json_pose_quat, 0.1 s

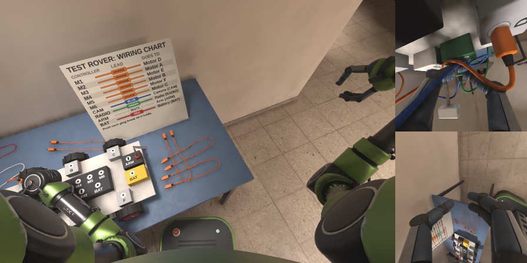R 529 -504 1166, 39 24 -89, -80 -39 -45, 24, tips 0 -22 145, 12 20 147, -12 20 146. L 170 650 934, -15 78 -61, -97 1 25, 0, tips 0 9 143, 12 6 141, -12 -16 148. Base. Head -1 60. Camera 98 -5 1647, 50 -1 -87, -3 -100 0
{"right": {"position": [0.529, -0.504, 1.166], "rotation": [0.208, -0.828, 0.509, -0.107], "gripper": 0.024, "thumb": [0.000, -0.022, 0.145], "index": [0.012, 0.020, 0.147], "middle": [-0.012, 0.020, 0.146]}, "left": {"position": [0.170, 0.650, 0.934], "rotation": [0.223, -0.593, 0.673, 0.382], "gripper": 0.000, "thumb": [0.000, 0.009, 0.143], "index": [0.012, 0.006, 0.141], "middle": [-0.012, -0.016, 0.148]}, "base": [0.000, 0.000, 0.000], "head": [-0.026, 1.047]}

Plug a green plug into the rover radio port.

{"right": {"position": [0.529, -0.503, 1.167], "rotation": [0.207, -0.828, 0.509, -0.107], "thumb": [0.000, -0.021, 0.145]}, "left": {"position": [0.170, 0.651, 0.935], "rotation": [0.220, -0.594, 0.674, 0.380], "thumb": [0.000, 0.002, 0.139], "index": [0.012, -0.001, 0.142], "middle": [-0.012, -0.003, 0.142]}}
